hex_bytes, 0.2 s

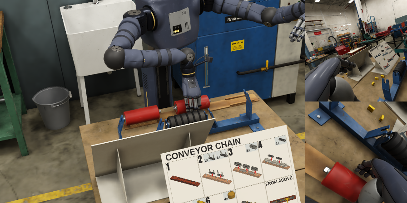R 108 1024 1606, -10 93 36, 25 38 -89, 82, tips 15 -2 124, 21 95 125, 4 95 125, -12 96 122, -27 97 106. L 523 743 1606, -56 78 -29, 28 50 82, 96, tips 15 12 123, 21 -106 124, 4 -106 125, -13 -107 122, -28 -104 102. Camera 1079, -4 53 85, 100 7 0

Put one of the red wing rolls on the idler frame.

80480888580080080023E800800800800800800800800800800800800800800800800800800800800800000800800800800800800800800800800800800800800800
